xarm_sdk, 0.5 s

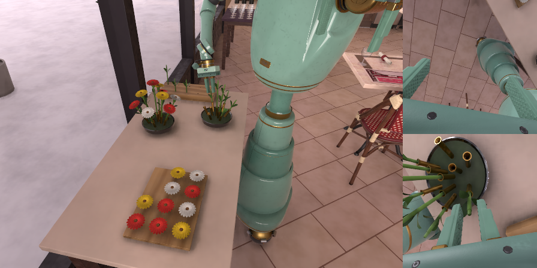R 229 -267 929, 8 41 -91, 48 -81 -33, 22. L 312 386 1394, 0 0 -100, 0 -100 0, 110. Base. Camera 817 686 1551, -38 -68 -63, -87 49 0
right.set_servo_cartesian([228.9, -267.1, 929.0, -160.1, -15.3, 25.0])
right.set_gripper_position(169)
left.set_servo_cartesian([312.2, 386.2, 1393.7, -180.0, 0.2, 0.1])
left.set_gripper_position(850)
base.move(0.0, 0.0, 0.0)

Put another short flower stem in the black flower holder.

right.set_servo_cartesian([227.6, -277.1, 954.8, -160.1, -15.3, 25.0])
left.set_servo_cartesian([312.2, 386.1, 1393.8, -180.0, 0.2, 0.1])
